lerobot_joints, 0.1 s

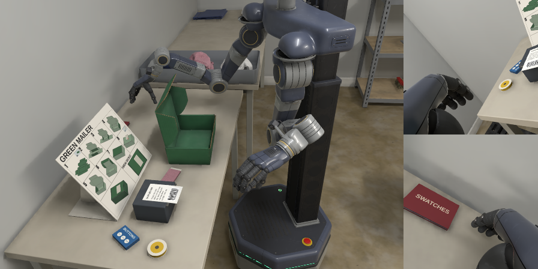R joints 32 39 -30 87 12 -85 28, 593 -287 105, 4 14 -99, 92 -39 -1, 96, tips 15 -12 123, 21 106 124, 4 107 125, -13 107 121, -28 102 104. L joints 89 -10 -3 134 57 -85 -50, 289 430 150, 47 16 -87, -81 -30 -50, 73, tips 15 -3 125, 21 -91 125, 4 -90 125, -13 -91 122, -28 -93 108. Torso joints 544. Base. Camera 487 1113 812, -9 -82 -56, -98 16 -8
{"right_j1.pos": 31.6, "right_j2.pos": 39.2, "right_j3.pos": -30.2, "right_j4.pos": 87.5, "right_j5.pos": 12.2, "right_j6.pos": -84.7, "right_j7.pos": 27.7, "right_grip.pos": 100, "right_thumb_x.pos": 15.2, "right_thumb_y.pos": -12.2, "right_thumb_z.pos": 122.7, "right_index_x.pos": 20.9, "right_index_y.pos": 106.1, "right_index_z.pos": 123.9, "right_middle_x.pos": 3.5, "right_middle_y.pos": 106.6, "right_middle_z.pos": 125.2, "right_ring_x.pos": -12.7, "right_ring_y.pos": 106.6, "right_ring_z.pos": 121.5, "right_little_x.pos": -27.7, "right_little_y.pos": 101.7, "right_little_z.pos": 103.7, "left_j1.pos": 88.7, "left_j2.pos": -10.3, "left_j3.pos": -2.8, "left_j4.pos": 133.5, "left_j5.pos": 57.1, "left_j6.pos": -84.7, "left_j7.pos": -49.7, "left_grip.pos": 76, "left_thumb_x.pos": 15.0, "left_thumb_y.pos": -2.6, "left_thumb_z.pos": 124.5, "left_index_x.pos": 21.1, "left_index_y.pos": -90.7, "left_index_z.pos": 125.3, "left_middle_x.pos": 4.0, "left_middle_y.pos": -90.3, "left_middle_z.pos": 125.0, "left_ring_x.pos": -12.9, "left_ring_y.pos": -91.0, "left_ring_z.pos": 121.6, "left_little_x.pos": -27.7, "left_little_y.pos": -92.9, "left_little_z.pos": 107.9, "t1.pos": 544.2, "forward.pos": 0.0, "left.pos": 0.0, "turn_left.pos": 0.0}

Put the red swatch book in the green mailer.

{"right_j1.pos": 25.7, "right_j2.pos": 44.5, "right_j3.pos": -30.2, "right_j4.pos": 77.6, "right_j5.pos": 11.7, "right_j6.pos": -80.0, "right_j7.pos": 30.5, "right_grip.pos": 100, "right_thumb_x.pos": 15.3, "right_thumb_y.pos": -12.5, "right_thumb_z.pos": 122.6, "right_index_x.pos": 20.9, "right_index_y.pos": 106.1, "right_index_z.pos": 123.8, "right_middle_x.pos": 3.6, "right_middle_y.pos": 106.8, "right_middle_z.pos": 125.1, "right_ring_x.pos": -12.6, "right_ring_y.pos": 106.4, "right_ring_z.pos": 121.5, "right_little_x.pos": -28.3, "right_little_y.pos": 104.5, "right_little_z.pos": 101.9, "left_j1.pos": 88.7, "left_j2.pos": -10.3, "left_j3.pos": -2.8, "left_j4.pos": 133.5, "left_j5.pos": 57.1, "left_j6.pos": -84.7, "left_j7.pos": -49.7, "left_grip.pos": 76, "left_thumb_x.pos": 15.0, "left_thumb_y.pos": -2.6, "left_thumb_z.pos": 124.5, "left_index_x.pos": 21.0, "left_index_y.pos": -91.2, "left_index_z.pos": 125.1, "left_middle_x.pos": 4.0, "left_middle_y.pos": -90.5, "left_middle_z.pos": 125.0, "left_ring_x.pos": -12.8, "left_ring_y.pos": -91.2, "left_ring_z.pos": 121.6, "left_little_x.pos": -27.6, "left_little_y.pos": -92.9, "left_little_z.pos": 108.1, "t1.pos": 544.3, "forward.pos": 0.1, "left.pos": -0.1, "turn_left.pos": 0.0}
